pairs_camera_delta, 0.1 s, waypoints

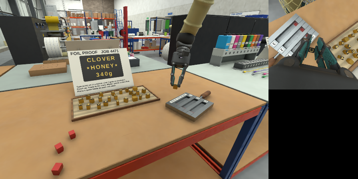R 206 -35 632, -23 97 -9, -91 -19 37, 20. Base. Camera 1210, 0 -90 -43

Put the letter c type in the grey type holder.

position x=+32 y=+14 z=+5 rotation rx=-0.1 ry=+10.9 rz=+5.3 grip=-10 | base forward=+0 left=+0 turn_left=+0.1
